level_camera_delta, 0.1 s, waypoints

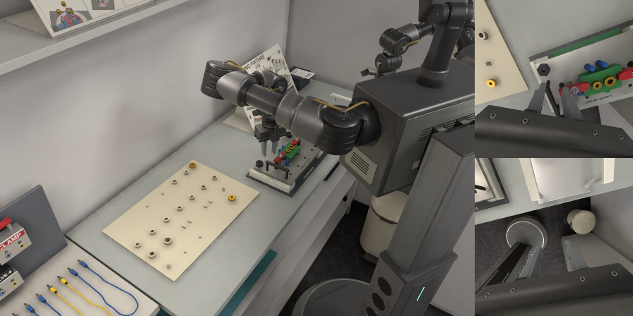R 564 842 1348, 0 100 0, 57 0 82, 44. L 120 915 1164, 0 100 1, 92 0 39, 31. Base. Camera 1043, 0 63 78, 100 0 0

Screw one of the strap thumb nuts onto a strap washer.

R499500500500500499500 L442512444500466500506 B500500500
